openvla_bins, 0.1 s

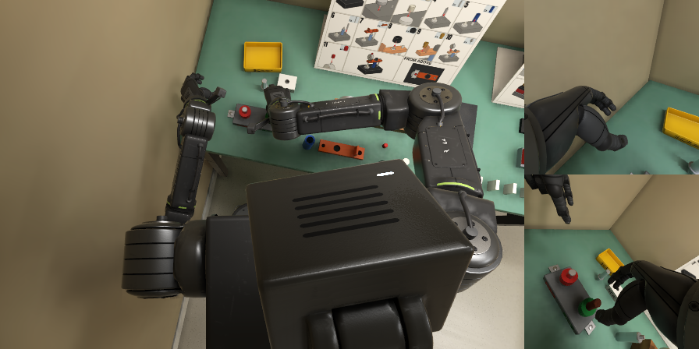R 25 -184 912, 0 15 99, -15 -98 15, 47, tips 13 11 104, 20 72 106, 5 70 105, -8 34 55, -18 33 50. L -148 -240 903, 37 -32 87, 77 63 -9, 44, tips 13 -11 104, 20 -68 105, 5 -67 105, -8 -34 55, -18 -33 51. Base. Camera 1004, 0 -15 -99

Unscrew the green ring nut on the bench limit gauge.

129 129 138 128 129 139 147 128 123 128 128 128 128 128 131 129 128 128 128 128 128 128 128 128 128 128 128 128 139 128 128 128 128 128 128 128 128 128 128 128 128 128 128 128 128 128 128
